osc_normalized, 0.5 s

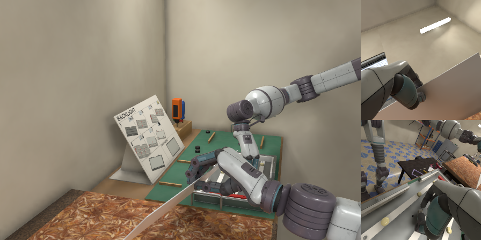R 562 -43 22, 5 -11 -99, -38 92 -12, 7, tips 24 39 134, 26 77 135, 8 55 92. L 622 520 251, 84 -22 -50, -48 12 -87, 0, tips 22 -46 152, 29 -62 153, 7 -64 153. Base. Camera 444 1195 599, 30 -91 -28, -95 -31 -1

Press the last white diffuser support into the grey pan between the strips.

[0.000, 0.000, 0.000, 0.000, 0.000, 0.000, 1.00, -0.001, 0.037, -0.006, 0.009, -0.046, 0.001, 0.000, 0.000, 0.000, 0.000, 0.000, 0.000, 0.000, 0.000, 0.000, 1.00, 0.000, 0.000, 0.000, 0.000, 0.000, 0.000, 0.000, 0.000, 0.000, 0.000, 0.000, 0.000]
